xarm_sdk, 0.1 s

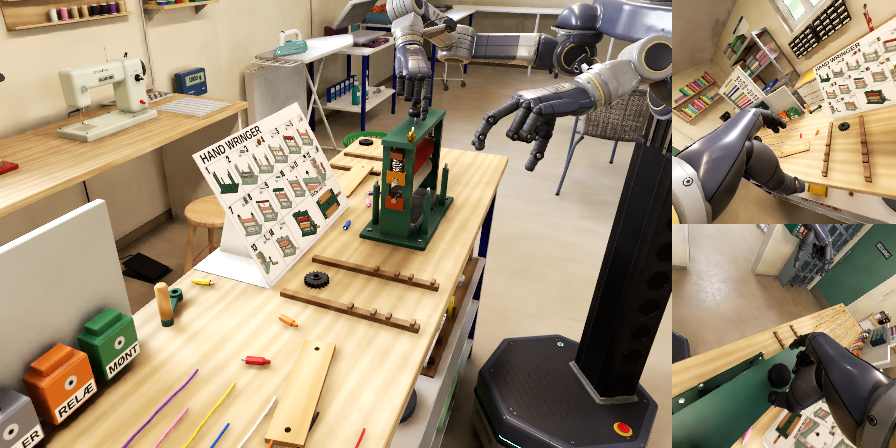R 538 -22 283, 0 0 -100, 0 100 0, 49, tips 15 13 125, 13 110 121, 6 44 74, -10 40 66, -22 39 59. L 492 364 315, 42 0 -91, -91 0 -42, 86, tips 15 4 124, 24 -97 125, 6 -98 126, -10 -40 66, -21 -39 59. Base. Camera 850 1118 600, -9 -88 -47, -99 11 0
right.set_servo_cartesian([538.4, -22.0, 282.7, -179.8, -0.1, 179.7])
right.set_gripper_position(436)
right.move_thumb(14.7, 12.7, 124.7)
right.move_index(12.7, 110.3, 120.5)
right.move_middle(6.3, 43.6, 74.2)
right.move_ring(-9.8, 40.0, 66.0)
right.move_little(-21.6, 39.1, 59.4)
left.set_servo_cartesian([492.1, 364.0, 314.9, -155.3, -0.2, -89.8])
left.set_gripper_position(764)
left.move_thumb(15.2, 3.8, 124.1)
left.move_index(24.0, -97.1, 125.3)
left.move_middle(6.3, -97.9, 125.6)
left.move_ring(-9.5, -40.4, 65.9)
left.move_little(-21.0, -38.7, 59.1)
base.move(0.0, 0.0, 0.0)

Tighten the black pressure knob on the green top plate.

right.set_servo_cartesian([538.3, -23.1, 283.7, -180.1, 0.4, 186.2])
right.set_gripper_position(382)
right.move_thumb(14.7, 9.7, 124.6)
right.move_index(14.7, 88.3, 125.5)
right.move_ring(-9.8, 40.0, 66.1)
right.move_little(-21.4, 39.2, 59.3)
left.set_servo_cartesian([491.2, 363.3, 315.6, -155.3, -0.2, -89.8])
left.set_gripper_position(762)
left.move_thumb(15.1, 4.5, 124.0)
left.move_index(24.1, -97.2, 125.3)
left.move_middle(6.3, -98.4, 125.7)
left.move_ring(-9.6, -40.4, 65.6)
left.move_little(-20.8, -38.8, 58.7)
base.move(0.2, 0.2, 0.0)
